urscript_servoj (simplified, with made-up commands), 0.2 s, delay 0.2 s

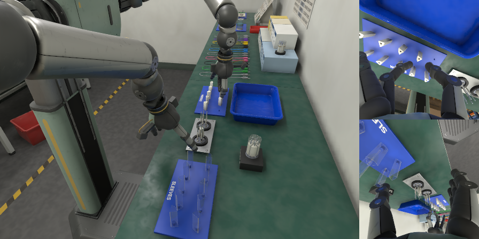R joints 108 52 -125 137 -46 -13 15, 398 -133 104, 17 33 -93, -89 46 0, 126, tips 0 -75 145, 23 74 147, 0 74 147, -23 74 147. L joints 105 36 -122 104 -70 6 -97, 509 232 83, -3 8 -100, 31 -95 -8, 26, tips 0 22 145, 23 -103 129, 0 -21 147, -23 -102 129. Torso joints 730. Base. Camera 560 -671 568, -21 79 -58, 97 24 -3
right: servoj([1.8905, 0.9033, -2.1810, 2.3973, -0.8115, -0.2298, 0.2568])
right: rq_move(0)
right: set_thumb([0.000, -0.075, 0.145])
right: set_index([0.023, 0.074, 0.147])
right: set_middle([0.000, 0.074, 0.147])
right: set_ring([-0.023, 0.074, 0.147])
left: servoj([1.8335, 0.6299, -2.1215, 1.8103, -1.2221, 0.1037, -1.6893])
left: rq_move(203)
left: set_thumb([0.000, 0.022, 0.145])
left: set_index([0.023, -0.103, 0.129])
left: set_middle([0.000, -0.021, 0.147])
left: set_ring([-0.023, -0.102, 0.129])
set_torso([0.730])
set_base([0.000, 0.000, 0.0000])

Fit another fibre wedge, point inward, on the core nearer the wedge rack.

left: servoj([1.8247, 0.6374, -2.1261, 1.8028, -1.2145, 0.0996, -1.6980])
set_base([0.000, 0.000, -0.0005])
